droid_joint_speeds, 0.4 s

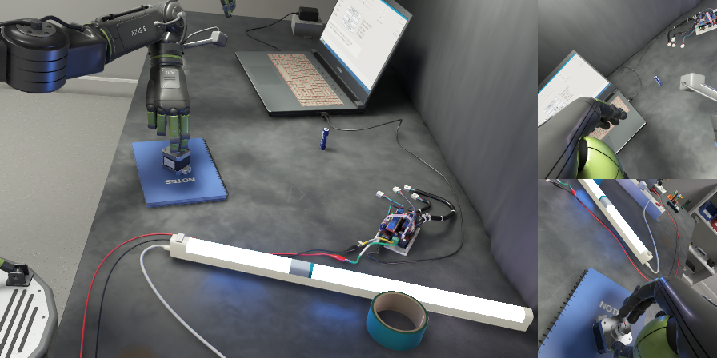R joints 80 -7 -87 53 55 -115 135, 548 -16 74, 0 1 -100, 18 -98 -1, 30, tips 15 26 124, 23 70 125, 6 70 125, -10 40 66, -22 39 59. L joints 78 37 -50 95 53 -98 42, 574 201 260, 0 0 -100, -100 0 0, 96, tips 15 12 123, 21 -106 124, 4 -106 125, -13 -107 122, -28 -104 102. Torso joints 331. Camera 614 -959 644, 10 82 -56, 99 -5 11

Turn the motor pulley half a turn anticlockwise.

[0.03, 0.00, -0.06, -0.01, 0.07, 0.03, 0.01, 0.71, 0.001, 0.002, 0.001, 0.000, -0.005, 0.001, 0.000, -0.010, 0.001, 0.000, 0.000, 0.000, 0.000, 0.000, 0.000, 0.00, 0.00, 0.00, 0.00, 0.00, 0.00, 0.00, 0.00, 0.000, 0.000, 0.000, 0.000, 0.000, 0.000, 0.000, 0.000, 0.000, 0.000, 0.000, 0.000, 0.000, 0.000, 0.000, -0.002]
